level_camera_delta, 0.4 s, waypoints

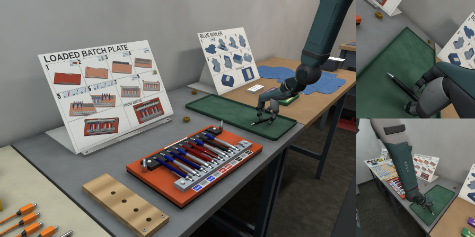R 349 441 971, 0 100 0, -59 0 81, 15, tips 15 26 124, 15 67 125, 6 44 74. Base. Camera 460, 2 42 91, 100 -5 0

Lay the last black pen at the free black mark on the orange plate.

R500502500500500500491t500506500i500495500m500500500 B500500500
